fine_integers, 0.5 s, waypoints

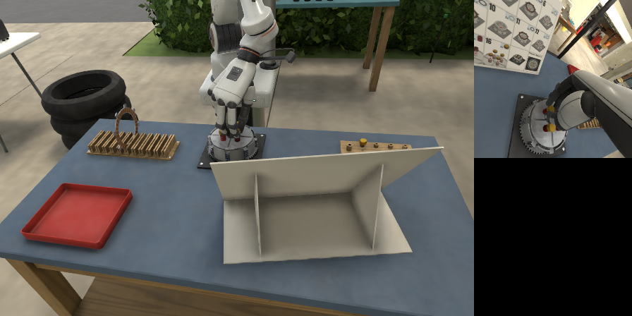R 548 131 104, -1 -6 -100, 90 -44 2, 11, tips 21 51 176, 33 84 177, 8 82 176, -15 60 80, -31 59 72. Base. Camera 1304 316 636, -75 -19 -64, -19 98 -7
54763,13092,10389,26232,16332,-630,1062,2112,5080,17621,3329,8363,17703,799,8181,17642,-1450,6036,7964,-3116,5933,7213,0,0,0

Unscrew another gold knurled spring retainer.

54738,12948,10357,21835,21956,-260,0,2259,6279,17262,3261,7971,17593,858,7903,17545,-1438,6008,7968,-3054,5927,7202,-2,11,4
